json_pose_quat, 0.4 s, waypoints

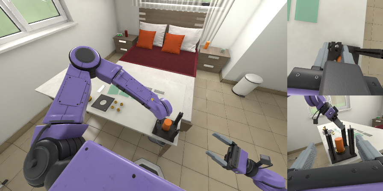R 356 -228 189, 28 96 4, 96 -28 0, 94. L 467 45 158, 55 -2 -84, -3 -100 0, 33. Base. Camera 120 30 693, 58 25 -77, 39 -92 0
{"right": {"position": [0.356, -0.228, 0.189], "rotation": [0.433, -0.554, -0.417, -0.575], "gripper": 0.094}, "left": {"position": [0.467, 0.045, 0.158], "rotation": [0.004, 0.958, -0.014, 0.285], "gripper": 0.033}, "base": [0.000, 0.000, 0.000]}

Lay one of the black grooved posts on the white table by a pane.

{"left": {"position": [0.467, 0.047, 0.140], "rotation": [0.004, 0.960, -0.010, 0.281]}}
